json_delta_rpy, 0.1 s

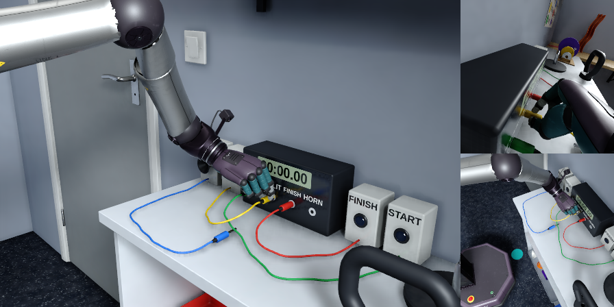R 695 -89 53, 45 -19 -87, 12 -95 28, 0, tips 15 35 124, 16 56 126, 7 45 63, -10 43 56, -22 42 51. Camera 72 -801 469, 56 76 -32, 81 -59 0

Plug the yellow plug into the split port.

{"arm": {"position": {"x": 0.3, "y": -0.1, "z": 0.2}, "thumb": {"thumb_x": -0.2, "thumb_y": -10.6, "thumb_z": 3.5}, "index": {"index_x": -1.5, "index_y": 11.1, "index_z": 4.1}}}
